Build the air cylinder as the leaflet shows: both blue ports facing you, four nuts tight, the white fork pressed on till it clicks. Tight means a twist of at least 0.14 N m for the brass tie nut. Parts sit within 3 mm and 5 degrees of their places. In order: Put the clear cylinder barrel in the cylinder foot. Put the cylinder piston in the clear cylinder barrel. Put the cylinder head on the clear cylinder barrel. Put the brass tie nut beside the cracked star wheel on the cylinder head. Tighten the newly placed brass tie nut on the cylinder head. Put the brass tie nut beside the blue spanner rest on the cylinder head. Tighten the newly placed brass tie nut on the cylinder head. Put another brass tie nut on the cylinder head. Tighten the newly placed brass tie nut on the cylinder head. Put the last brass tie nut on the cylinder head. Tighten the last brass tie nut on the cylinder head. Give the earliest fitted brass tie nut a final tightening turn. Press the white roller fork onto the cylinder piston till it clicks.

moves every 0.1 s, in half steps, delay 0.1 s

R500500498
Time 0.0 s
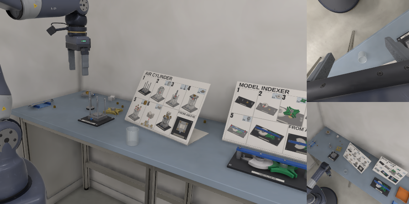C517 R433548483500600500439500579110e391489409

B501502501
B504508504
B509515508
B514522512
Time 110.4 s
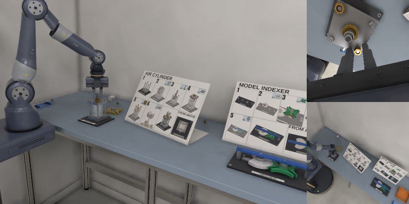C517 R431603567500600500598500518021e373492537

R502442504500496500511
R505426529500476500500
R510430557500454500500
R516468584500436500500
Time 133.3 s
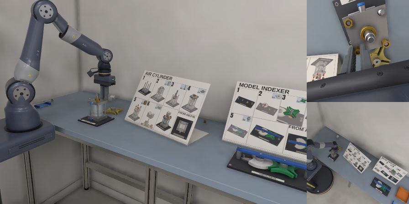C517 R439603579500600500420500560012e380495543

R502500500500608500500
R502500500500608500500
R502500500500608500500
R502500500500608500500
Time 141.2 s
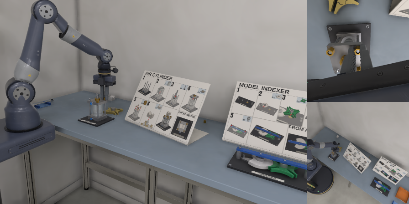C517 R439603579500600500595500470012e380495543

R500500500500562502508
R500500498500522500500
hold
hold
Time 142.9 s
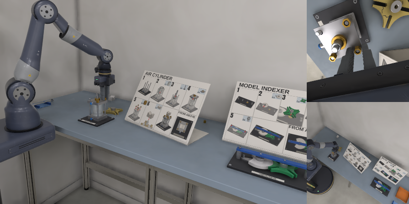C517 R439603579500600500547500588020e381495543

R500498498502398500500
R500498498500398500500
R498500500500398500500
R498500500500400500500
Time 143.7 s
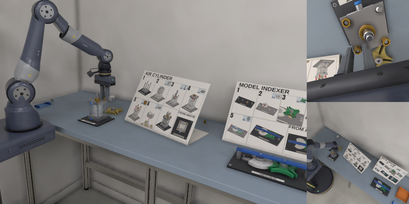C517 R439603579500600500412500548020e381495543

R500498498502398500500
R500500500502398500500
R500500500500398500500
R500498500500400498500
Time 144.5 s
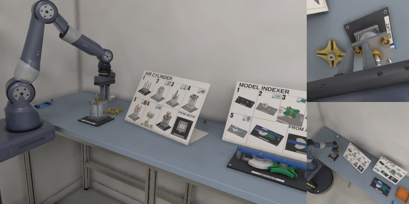C517 R439603579500600500442500419020e381495543

R500500498500440500500
R500500498500476500500
R500498500
hold
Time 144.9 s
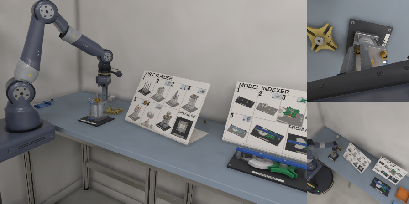C517 R439603579500600500494500400012e381495543

hold
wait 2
R500498500500544500500
R500498500500590500500
R500498500500604500500
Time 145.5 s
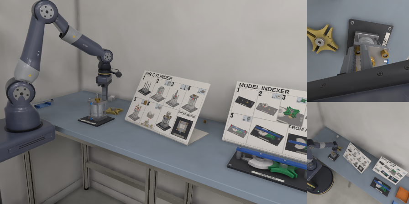C517 R439603579500600500481500402012e381495543

R500498500498604500500
R500498500498608500500
R500498500500606500500
R500498500500606500500
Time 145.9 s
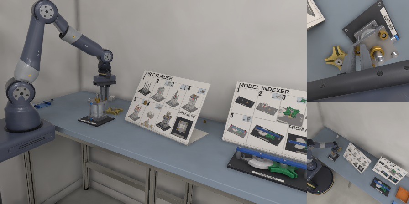C517 R439603579500600500417500445012e381495543

R500498500500604500500
R500498500500604500500
R502498500500606500500
R502498500500606500500
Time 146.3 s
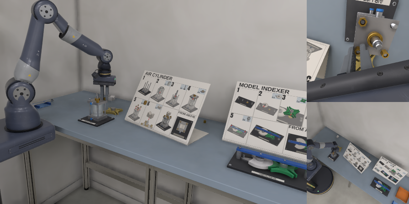C517 R439603579500600500402500522012e380495543

R502498500500606500500
R502500500500606500500
R502500500500604500500
R502498500500602500500
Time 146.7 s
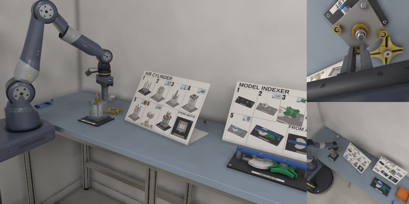C517 R439603579500600500448500586012e380495543

R502498500500598500500
R502498500500586500500
R502498500500570500500
R502498500500564500500
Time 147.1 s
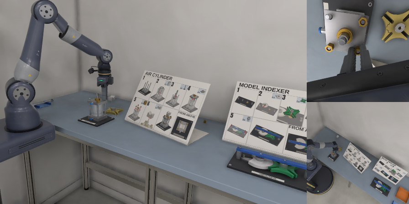C517 R439603579500600500518500598012e380495543

R502498500500564500500
R502498500500564500500
R502498498500562500500
R502498498500564500500
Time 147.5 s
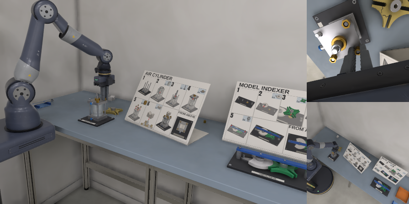C517 R439603579500600500562500578012e380495543

R502498498500564500500
R502498498500564500500
R502500498500558500500
R502498498500538500500
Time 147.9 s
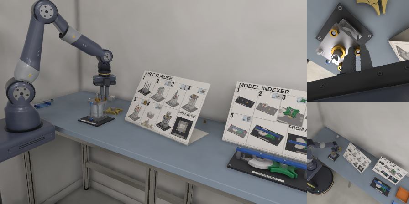C517 R439603579500600500591500541012e380495543

hold
hold
R502498500500504500510
R502498500500502500509
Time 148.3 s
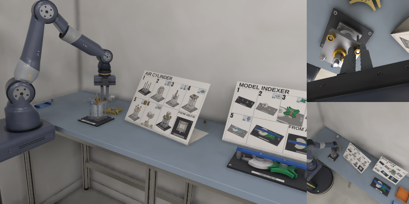C517 R439603579500600500596500527012e381495543

R500500498
hold
R498500498
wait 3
R500490500e500490500
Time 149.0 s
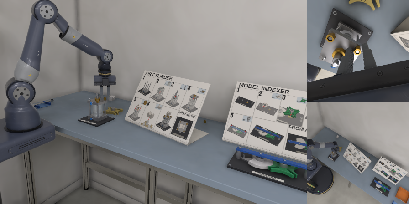C517 R439603579500600500597500526021e381495543

R500474500e500476500
R500460500e498462500
R500450498e496456498
R500448498e496456498
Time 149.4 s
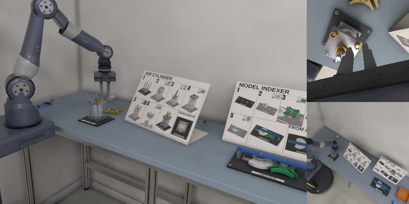C517 R439597579500600500597500526021e380490543

R498458500e498460500
R500460500e500460500
R500460498e500460500
R500466498e504460502
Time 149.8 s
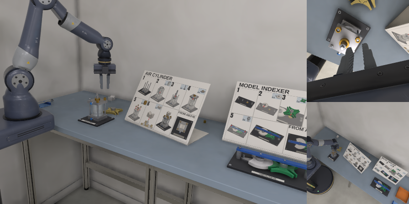C517 R439587579500600500597500526021e380481543

R498480500e508470505
R500494500
hold
hold
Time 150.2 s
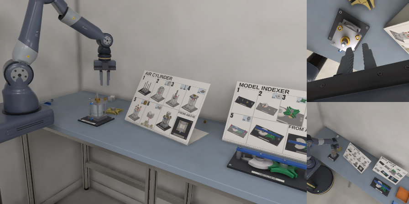C517 R439583579500600500597500526021e381475543

hold
hold
B500498500
B499494500
R500500498 B497489500
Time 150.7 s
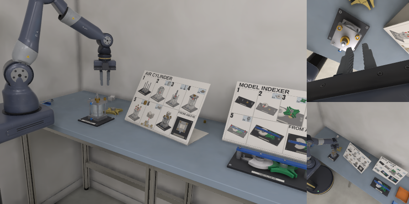C517 R439583579500600500597500526021e381475543

B496483500
B495477500
B494472500
B492467500
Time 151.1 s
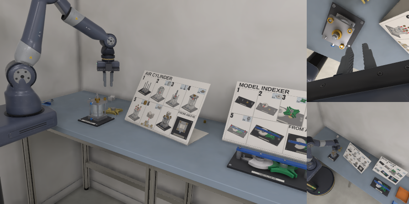C517 R445583573500600500597500526021e386475538

B491462500
B490457500
B489452501
B488449501
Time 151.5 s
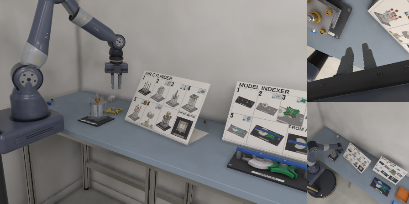C517 R459583560500600500597500526021e399475526

B487444500
B486441500
B486440500
B485435500
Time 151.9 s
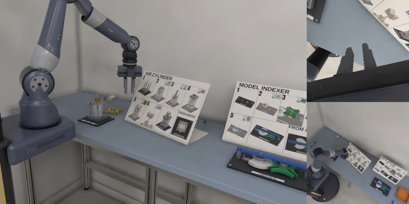C517 R477583542500600500597500526021e416475509

B485434500
B484431501
B484432501
B484429500
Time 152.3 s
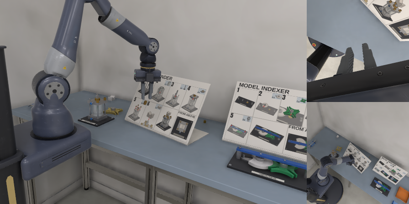C517 R496583524500600500597500526021e438475488

B484429500
B484428500
B484430500
B484432500
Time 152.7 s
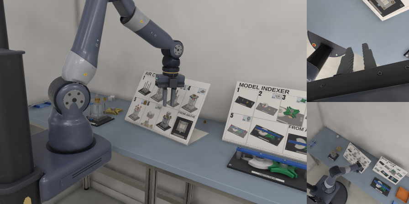C517 R519583502500600500597500526021e461475466

B484433501
B485435500
B486436500
B486439500
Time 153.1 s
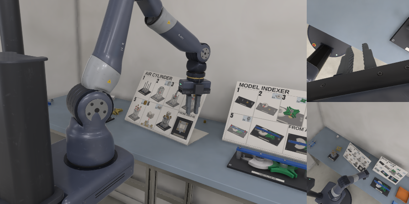C517 R541583480500600500597500526021e483475445

B487444500
B487446501
B489451501
B490454500
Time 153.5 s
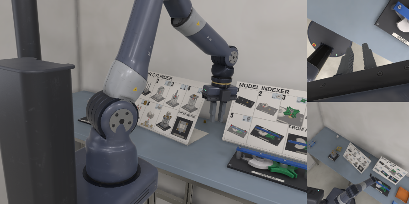C517 R562583460500600500596500526021e502475427

B491459500
B491464500
B492469500
B494474500
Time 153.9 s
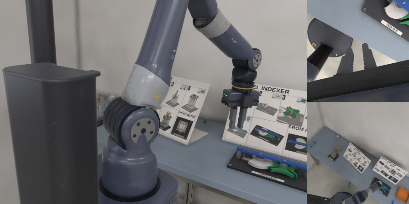C517 R575583448500600500596500526021e516475414

B496480500
B497485500
B498491500
hold
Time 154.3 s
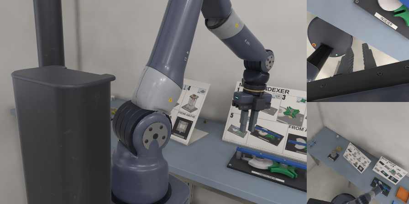C517 R581583442500600500596500526021e523475407

hold
hold
hold
hold
B502499500
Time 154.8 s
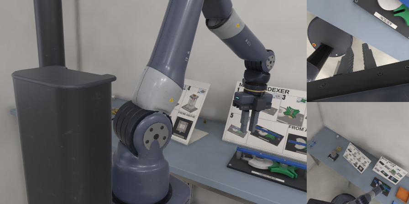C517 R581583442500600500596500526021e523475406

B509495500
B518489500
B528483500
B536478500
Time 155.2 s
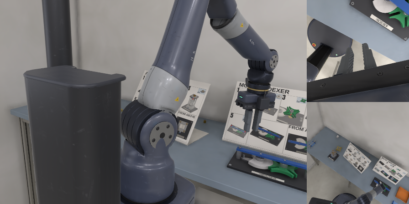C517 R586583445500600500596500526021e527475408

B543474500
B549471501
B553469501
B554468500
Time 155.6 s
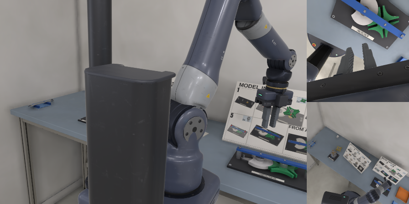C517 R604583454500600500596500526021e546475419

B556466500
B556467500
B552469500
B548472500
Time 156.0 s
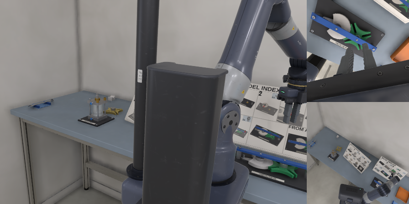C517 R632583470500600500596500526021e571475432

B542475500
B535479500
B527484500
B518489500
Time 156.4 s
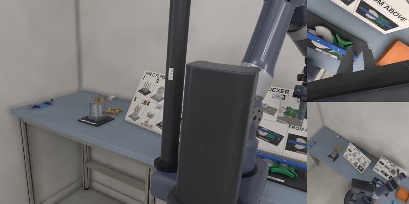C517 R651583480500600500596500526021e591475443

B509495500
hold
hold
hold
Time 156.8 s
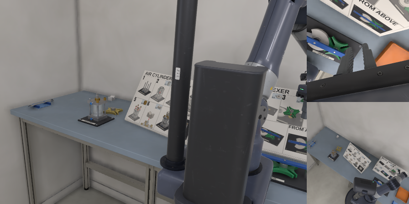C517 R653583482500600500596500526021e596475446

hold
R472500519500486500511
R440500540500470500500
R416500558500458500500
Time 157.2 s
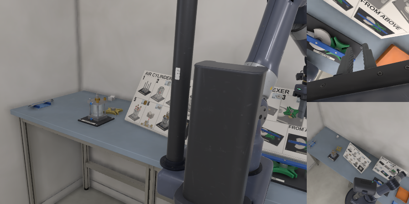C517 R649583485500600500594500534026e594475446

R403500569500450500500
R394500576500446500500
R394500574502446502500
R394500576502446502500
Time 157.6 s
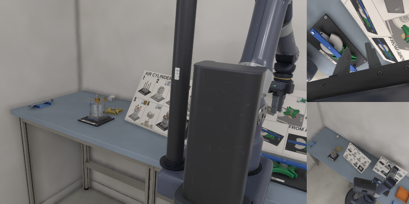C517 R631584498501600499578500562032e586473449

R398500576502448500500
R398500580500446502500
R403502583500444502500
R410502594502442502500
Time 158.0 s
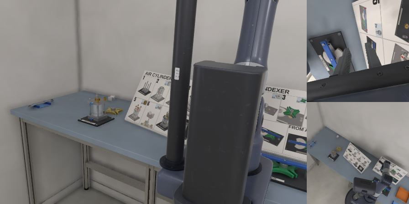C517 R608584515501600499547500588032e580474455

R418500600502442502500
R429500605500444502500
R440500615502444502500
R458502620502444502500
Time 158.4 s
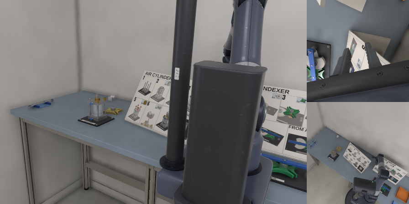C517 R590584537500600499505501600032e576479469

R472504624502446500500
R482518619502452500500
R489534609502456502500
R493558590502464502500
